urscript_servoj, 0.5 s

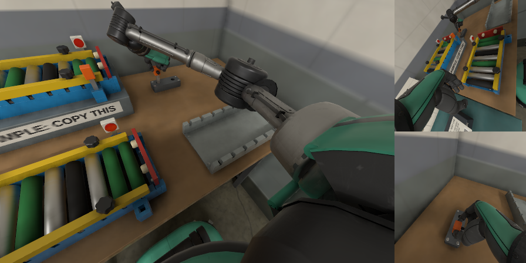R joints 88 21 -69 64 27 -105 128, 703 -225 949, 42 -2 -91, -1 -100 2, 9, tips 15 29 124, 15 62 125, 7 45 63, -10 42 56, -22 42 51. L joints 114 114 -74 123 122 -86 -30, 318 388 1065, 0 0 -100, -71 71 0, 24, tips 15 -27 124, 21 -66 125, 4 -66 125, -13 -67 122, -28 -69 110. Torso joints 203. Base. Head -32 42. Camera 145 -44 1246, 50 -39 -77, -52 -85 9
servoj([1.5396, 0.3652, -1.1992, 1.1126, 0.4717, -1.8318, 2.2343]) # right
rq_move(230) # right
set_thumb([0.015, 0.029, 0.124]) # right
set_index([0.015, 0.062, 0.125]) # right
set_middle([0.007, 0.045, 0.063]) # right
set_ring([-0.010, 0.042, 0.056]) # right
set_little([-0.022, 0.042, 0.051]) # right
servoj([1.9978, 1.9961, -1.2874, 2.1507, 2.1248, -1.5001, -0.5192]) # left
rq_move(191) # left
set_thumb([0.015, -0.027, 0.124]) # left
set_index([0.021, -0.066, 0.125]) # left
set_middle([0.004, -0.066, 0.125]) # left
set_ring([-0.013, -0.067, 0.122]) # left
set_little([-0.028, -0.069, 0.110]) # left
set_torso([0.203])
set_base([0.000, 0.000, 0.0000])
set_head([-0.5585, 0.7328])

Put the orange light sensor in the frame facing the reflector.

servoj([1.5552, 0.3654, -1.1898, 1.1169, 0.4736, -1.8494, 2.2202]) # right
rq_move(255) # right
set_thumb([0.018, 0.052, 0.116]) # right
set_index([0.019, 0.040, 0.117]) # right
set_ring([-0.011, 0.042, 0.057]) # right
set_little([-0.022, 0.042, 0.050]) # right
set_index([0.021, -0.067, 0.126]) # left
